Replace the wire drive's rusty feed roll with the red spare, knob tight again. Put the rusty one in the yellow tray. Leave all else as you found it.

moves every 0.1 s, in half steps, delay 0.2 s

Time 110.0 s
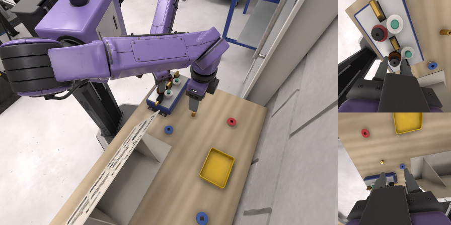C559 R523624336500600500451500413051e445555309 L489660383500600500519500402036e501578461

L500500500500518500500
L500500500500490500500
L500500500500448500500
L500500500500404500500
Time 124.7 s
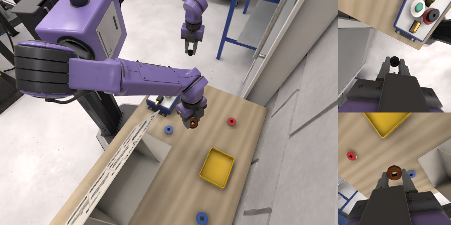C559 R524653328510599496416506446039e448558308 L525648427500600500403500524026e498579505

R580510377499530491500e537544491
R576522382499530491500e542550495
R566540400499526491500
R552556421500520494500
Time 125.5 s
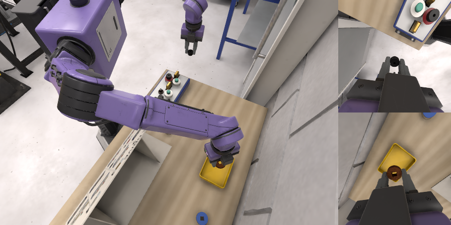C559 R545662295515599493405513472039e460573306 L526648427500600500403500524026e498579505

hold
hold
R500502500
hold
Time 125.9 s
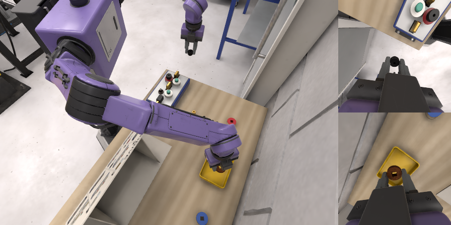C559 R545666295516598493405514472039e461575306 L525648427500600500403500524026e498579505

hold
hold
R500514500
R500532500499500502500
R500548500
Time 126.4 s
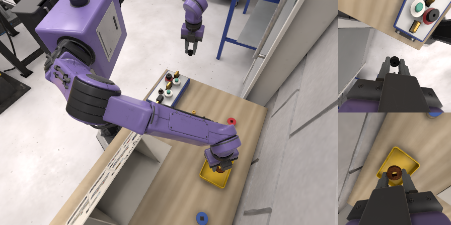C559 R545667295516598493405513472039e462575306 L525648427500600500403500524026e498579505

R500554500
R500548500498500499500
R497538501e510522497
R499526502e505516498
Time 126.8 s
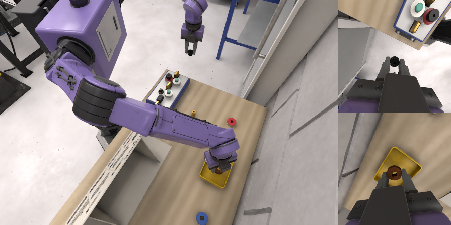C559 R545674295515599492405512472039e465579307 L526648427500600500403500524026e498579505

R500516500
R500510500
hold
hold
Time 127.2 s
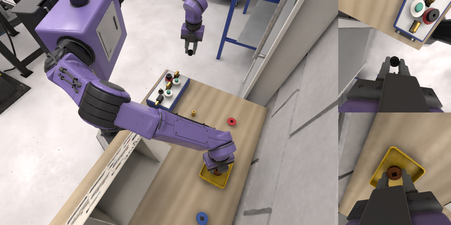C559 R545679295515598492405512472039e465581306 L525648427500600500403500524026e498579505

R500502500500500500512
hold
hold
hold
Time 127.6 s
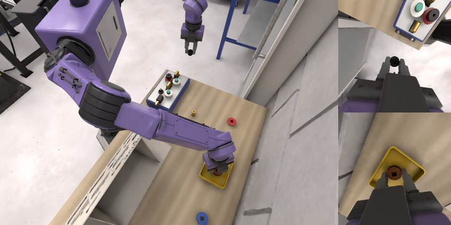C559 R545679295515598492405512472051e465581307 L525648427500600500403500524026e498579505

R500498500
R500480500
R500456500
R501422504
R504398514502502501507
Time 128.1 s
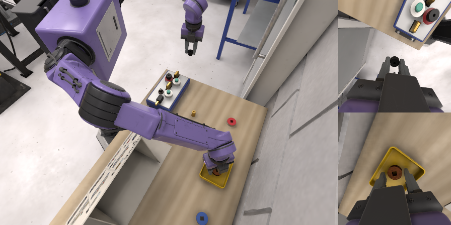C559 R545677295515598492405513472051e465580306 L526648427500600500403500524026e498579505

R514386534503508503500e489452515
R527390558504512506500
R540416588506518506500
R550444608508522509500
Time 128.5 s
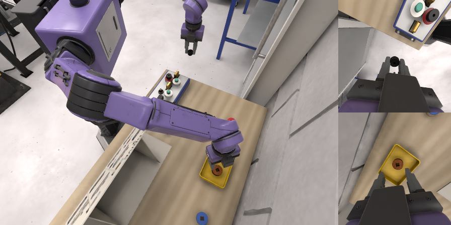C559 R547660299514599493404512475058e462572308 L525648427500600500403500524026e498579505

R555472624508526509500
R559488632507528511500e568518585
R560500634508528509500
R561506633509528510500
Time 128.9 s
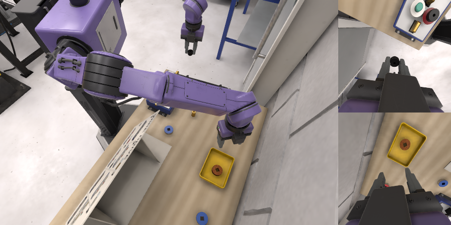C559 R556653317509599495401508489058e472570320 L525648427500600500403500524026e498579505

R557522629508526509500
R554538622508524509500
R544560600506520508500
R532574572504516506500
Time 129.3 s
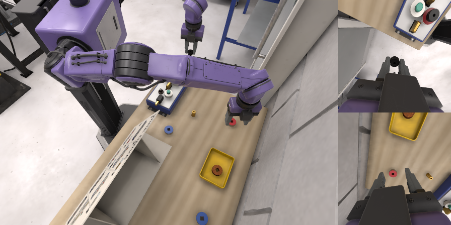C559 R566655338502600498400502505058e483579336 L525648427500600500403500524026e498579505

R518574540
R509564518
R503544503
R500528500
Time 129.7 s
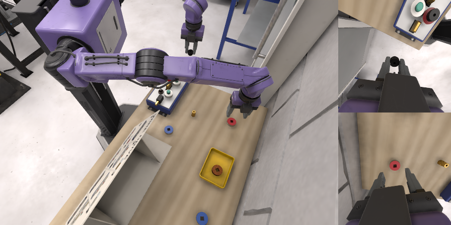C559 R570667347499600500401499512058e489592344 L526648427500600500403500524026e498579505

R500514500
R500508500
hold
hold
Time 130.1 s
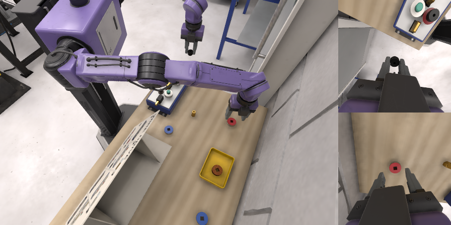C559 R570670348500600500401500511058e489594345 L525648427500600500403500524026e498579505

hold
R499512502500510500500
R498526506500520500500
R497538508500522500500
R498540506501518498500
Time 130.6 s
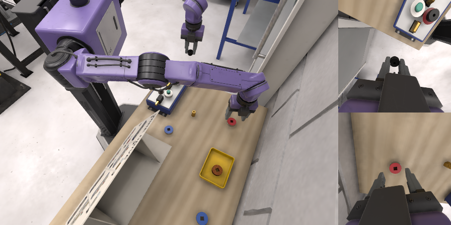C559 R570671348500600500401500514058e489595345 L525648427500600500403500524026e498579505

R499536504501512498500
R499530502
R500524500
R500518500
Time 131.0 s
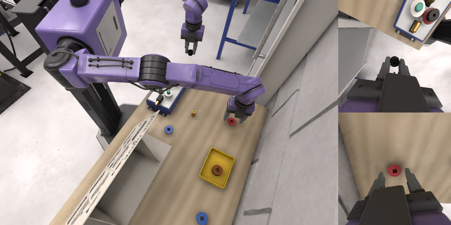C559 R570678348500600500403500524058e489598346 L525648427500600500403500524026e498579505

hold
hold
hold
R500500500500500500460
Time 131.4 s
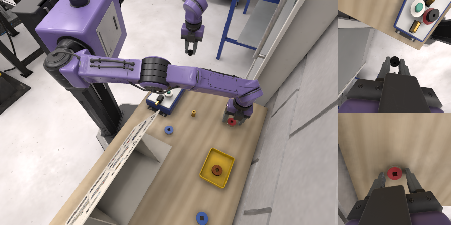C559 R570680348500600500403500524058e490600346 L525648427500600500403500524026e498579505

R500500500500500500460
R500500500500500500460
hold
hold
